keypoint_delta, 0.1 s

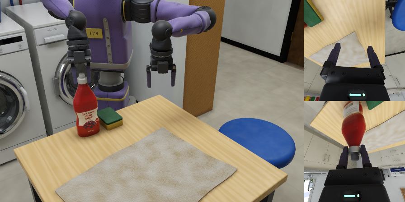R -217 436 877, 7 94 -34, 98 0 19, 30. L 31 472 927, 0 100 0, 99 0 13, 68. Camera 638, 0 50 86, 100 0 0

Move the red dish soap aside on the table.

R500500499529499507470499495 L500500500
